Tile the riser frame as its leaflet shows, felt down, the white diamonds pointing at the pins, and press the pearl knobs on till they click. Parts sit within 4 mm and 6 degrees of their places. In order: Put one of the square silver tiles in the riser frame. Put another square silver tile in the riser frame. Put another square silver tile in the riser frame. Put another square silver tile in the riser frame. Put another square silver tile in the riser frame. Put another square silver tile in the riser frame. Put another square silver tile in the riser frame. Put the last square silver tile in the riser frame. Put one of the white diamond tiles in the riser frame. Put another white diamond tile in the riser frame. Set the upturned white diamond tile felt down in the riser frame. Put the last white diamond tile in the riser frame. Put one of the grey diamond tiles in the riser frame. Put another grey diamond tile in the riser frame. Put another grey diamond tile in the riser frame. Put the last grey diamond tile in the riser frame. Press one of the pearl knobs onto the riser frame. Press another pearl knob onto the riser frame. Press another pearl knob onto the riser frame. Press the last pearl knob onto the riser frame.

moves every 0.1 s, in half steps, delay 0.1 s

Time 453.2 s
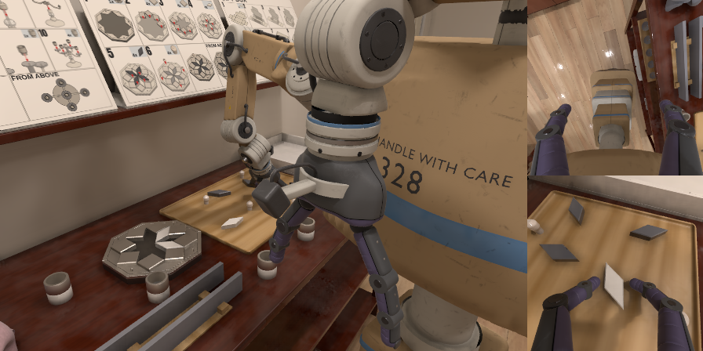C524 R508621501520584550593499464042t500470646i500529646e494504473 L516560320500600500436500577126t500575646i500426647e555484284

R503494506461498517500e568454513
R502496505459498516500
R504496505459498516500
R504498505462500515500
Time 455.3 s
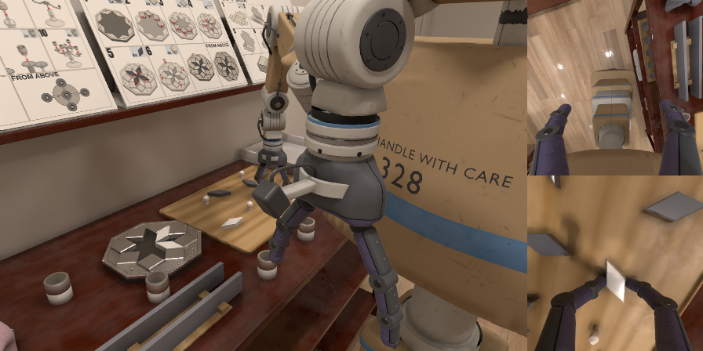C524 R508622502500600500594500465026t500480647i500522647e513498478 L516560320500600500436500577126t500575646i500426647e555484284

R503498499t500506497i500490497
hold
Rt500507498i500490497
hold
hold
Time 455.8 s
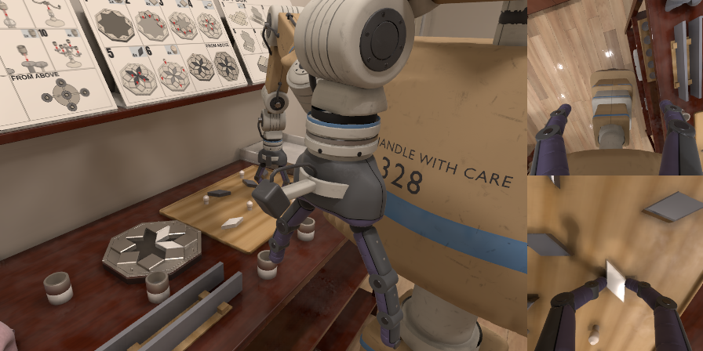C524 R508622502500600500594500465024t500480646i500522646e513499478 L516560320500600500436500577126t500575646i500426647e555484284

R503490499t500506498
R503482499
R502474501
R500470500
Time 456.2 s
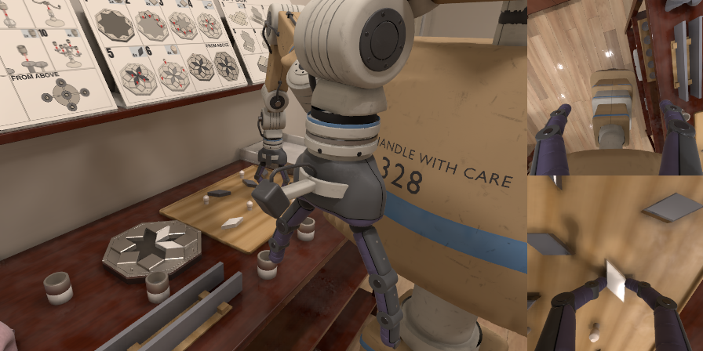C524 R508620502500600500594500465024t500480646i500522646e514496477 L516560320500600500436500577126t500575646i500426647e555484284

R497470494499502502500
R490470485499504502500
R479466472500504500500
R469464457500504500500
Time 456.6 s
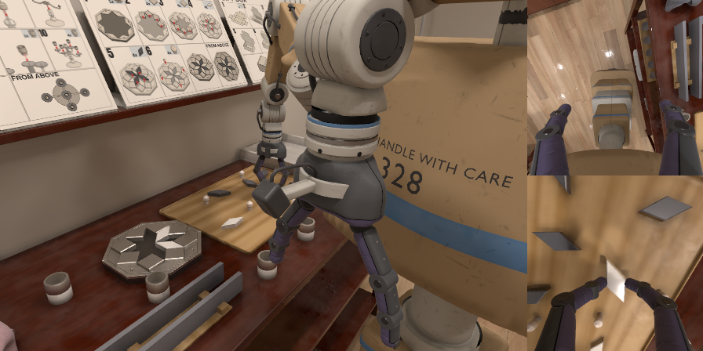C524 R506614500500600500593500464024t500480646i500522646e513490474 L516560320500600500436500577126t500575646i500426647e555484284

R455470442500506500500
R443482431499506502500e478482485
R437488425499506502500
R439490426499506502500
